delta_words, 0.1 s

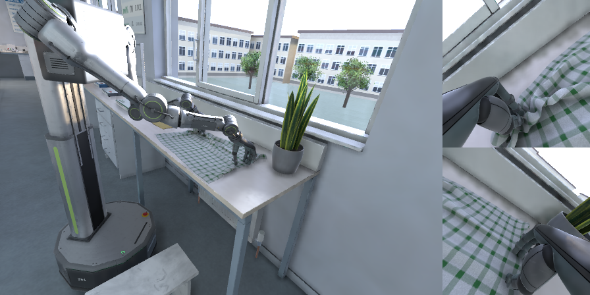R 146 511 983, 1 100 1, 82 -1 58, 44, tips 18 25 148, 25 86 149, 5 86 149, -15 88 145, -33 90 130. L -89 506 1363, 1 100 1, -77 1 -64, 0, tips 16 -46 148, 27 -59 149, 5 -61 150, -15 -58 145, -33 -60 130. Camera 1380, 4 41 91, 100 -9 0

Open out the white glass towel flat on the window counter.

R right 0 open 1t500500500i500500500m500500500r500500500l500500500 L down 4 near 1 tipaway 0t507459479i495524489m500513493r500499500l500500500
